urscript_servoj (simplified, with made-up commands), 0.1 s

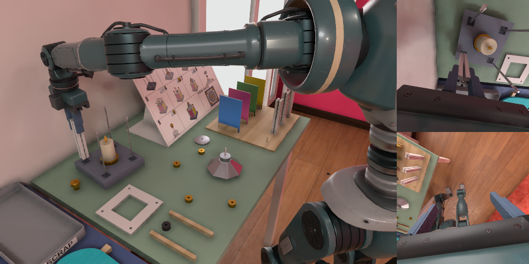R joints 92 52 -62 120 -73 115 -109, 357 -215 383, 0 0 -100, 0 -100 0, 110. L joints 68 85 -86 50 -80 75 -84, 313 728 146, 0 0 -100, -74 -68 0, 20. Torso joints 455. Base. Camera -458 493 614, 82 -12 -55, -15 -99 0
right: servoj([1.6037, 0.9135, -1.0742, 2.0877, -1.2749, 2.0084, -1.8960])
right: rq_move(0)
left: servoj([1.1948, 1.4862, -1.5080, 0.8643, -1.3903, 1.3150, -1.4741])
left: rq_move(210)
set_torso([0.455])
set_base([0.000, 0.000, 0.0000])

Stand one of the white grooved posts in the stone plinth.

left: servoj([1.1783, 1.4831, -1.5146, 0.8643, -1.3768, 1.2945, -1.4750])
left: rq_move(234)
set_base([0.000, 0.000, -0.0003])
